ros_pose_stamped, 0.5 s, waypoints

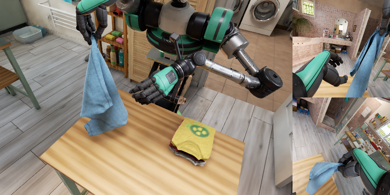R 550 -81 491, 3 -5 -100, 53 -85 6, 0, tips 16 45 122, 22 57 126, 4 55 124, -12 50 122, -28 53 109. L 523 50 341, 33 -74 -58, -94 -19 -29, 44, tips 15 -19 124, 21 -78 125, 4 -79 125, -13 -78 122, -28 -80 110. Base. Camera 922 263 745, -65 -29 -70, -46 89 6
right_pose: {position: {x: 0.5497, y: -0.0815, z: 0.4910}, orientation: {x: 0.961, y: 0.276, z: 0.007, w: 0.027}}
right_gripper: {position: 0.0000}
right_thumb: {thumb_x: 0.0164, thumb_y: 0.0447, thumb_z: 0.1218}
right_index: {index_x: 0.0222, index_y: 0.0568, index_z: 0.1259}
right_middle: {middle_x: 0.0040, middle_y: 0.0550, middle_z: 0.1244}
right_ring: {ring_x: -0.0122, ring_y: 0.0503, ring_z: 0.1219}
right_little: {little_x: -0.0280, little_y: 0.0525, little_z: 0.1092}
left_pose: {position: {x: 0.5230, y: 0.0504, z: 0.3407}, orientation: {x: 0.645, y: -0.613, z: 0.421, w: 0.176}}
left_gripper: {position: 0.0442}
left_thumb: {thumb_x: 0.0153, thumb_y: -0.0189, thumb_z: 0.1242}
left_index: {index_x: 0.0211, index_y: -0.0777, index_z: 0.1253}
left_middle: {middle_x: 0.0039, middle_y: -0.0786, middle_z: 0.1250}
left_ring: {ring_x: -0.0126, ring_y: -0.0782, ring_z: 0.1219}
left_little: {little_x: -0.0276, little_y: -0.0798, little_z: 0.1096}
base: {forward: 0.0000, left: 0.0000, turn_left: 0.000}

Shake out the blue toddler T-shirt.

right_pose: {position: {x: 0.5497, y: -0.0816, z: 0.4912}, orientation: {x: 0.961, y: 0.276, z: 0.007, w: 0.027}}
right_thumb: {thumb_x: 0.0176, thumb_y: 0.0611, thumb_z: 0.1141}
right_index: {index_x: 0.0202, index_y: 0.0413, index_z: 0.1195}
right_middle: {middle_x: 0.0040, middle_y: 0.0501, middle_z: 0.1223}
right_ring: {ring_x: -0.0122, ring_y: 0.0508, ring_z: 0.1219}
right_little: {little_x: -0.0280, little_y: 0.0530, little_z: 0.1093}
left_pose: {position: {x: 0.5455, y: 0.0078, z: 0.3089}, orientation: {x: 0.693, y: -0.493, z: 0.479, w: 0.217}}
left_gripper: {position: 0.0294}
left_thumb: {thumb_x: 0.0163, thumb_y: -0.0326, thumb_z: 0.1222}
left_index: {index_x: 0.0211, index_y: -0.0683, index_z: 0.1243}
left_middle: {middle_x: 0.0039, middle_y: -0.0722, middle_z: 0.1250}
left_ring: {ring_x: -0.0126, ring_y: -0.0726, ring_z: 0.1219}
left_little: {little_x: -0.0277, little_y: -0.0749, little_z: 0.1096}
base: {forward: -0.0001, left: -0.0003, turn_left: -0.001}
